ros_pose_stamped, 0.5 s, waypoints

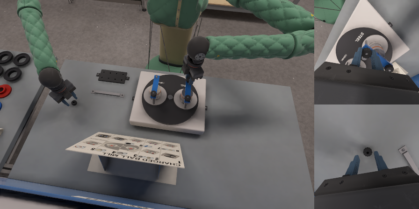R 824 -372 47, 0 0 -100, -93 37 0, 44. L 607 208 181, 0 0 -100, 82 57 0, 27. Base. Camera 1129 196 903, -43 -12 -89, -28 96 0
right_pose: {position: {x: 0.8242, y: -0.3724, z: 0.0466}, orientation: {x: -0.562, y: 0.827, z: 0.001, w: 0.001}}
right_gripper: {position: 0.0437}
left_pose: {position: {x: 0.6065, y: 0.2083, z: 0.1808}, orientation: {x: -0.463, y: -0.886, z: 0.001, w: 0.001}}
left_gripper: {position: 0.0267}
base: {forward: 0.0000, left: 0.0000, turn_left: 0.000}

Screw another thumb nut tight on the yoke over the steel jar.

right_pose: {position: {x: 0.8243, y: -0.3724, z: 0.0466}, orientation: {x: -0.562, y: 0.827, z: 0.000, w: 0.001}}
left_pose: {position: {x: 0.6067, y: 0.2084, z: 0.1817}, orientation: {x: -0.437, y: -0.900, z: 0.001, w: 0.002}}
left_gripper: {position: 0.0387}
